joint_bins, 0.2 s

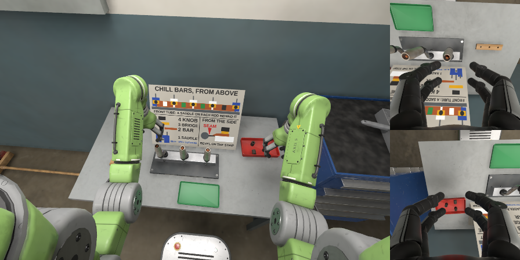R joints 12 -23 82 54 119 149 16, 464 -281 1041, 0 0 -100, -1 100 0, 39, tips 18 -27 146, 18 28 146, -18 28 147, -18 -27 146. L joints 4 -15 71 63 110 159 16, 491 225 1051, 3 0 -100, -1 100 0, 54, tips 19 35 147, 18 -35 147, -18 -35 147, -18 35 147. Torso joints 830. Base. Head 5 55. Camera 105 6 1666, 57 5 -82, 9 -100 0

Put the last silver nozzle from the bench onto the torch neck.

128 128 128 128 128 128 128 79 128 128 128 128 128 128 128 128 128 128 128 128 142 125 145 114 124 133 110 113 128 129 128 128 127 128 128 128 128 128 129 128 128 128 128 128 128 128
